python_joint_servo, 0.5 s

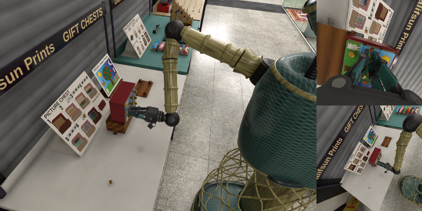R joints 105 33 29 125 -10 103 51, 730 -238 156, 98 -22 0, 0 0 100, 9. Torso joints 703. Base. Camera 621 647 987, -3 -75 -66, -100 0 5
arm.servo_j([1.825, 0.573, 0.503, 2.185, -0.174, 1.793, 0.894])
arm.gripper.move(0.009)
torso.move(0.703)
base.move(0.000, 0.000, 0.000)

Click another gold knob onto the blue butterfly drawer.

arm.servo_j([1.826, 0.574, 0.504, 2.173, -0.174, 1.780, 0.896])
arm.gripper.move(0.000)
